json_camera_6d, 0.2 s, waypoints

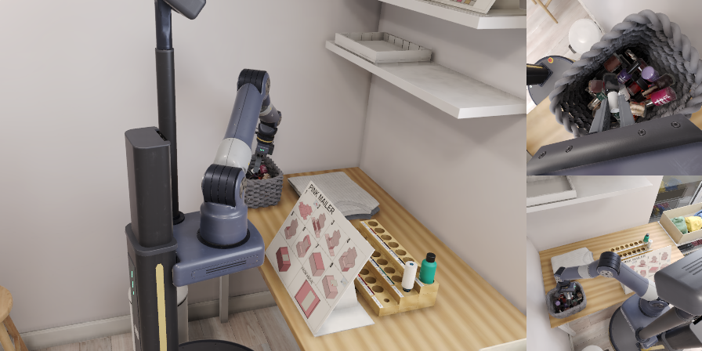R -28 -30 2124, -26 86 43, 7 -43 90, 17. Base. Camera 1034, 4 -90 -44
{"arm": {"position": [-0.028, -0.030, 2.124], "rotation": [-0.964, -0.259, -0.054, 0.066, -0.433, 0.899], "gripper": 0.017}, "base": [0.000, 0.000, 0.000]}

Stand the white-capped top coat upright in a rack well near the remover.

{"arm": {"position": [-0.026, -0.043, 2.118], "rotation": [-0.990, -0.141, 0.005, 0.066, -0.430, 0.900], "gripper": 0.013}, "base": [0.000, 0.000, 0.000]}
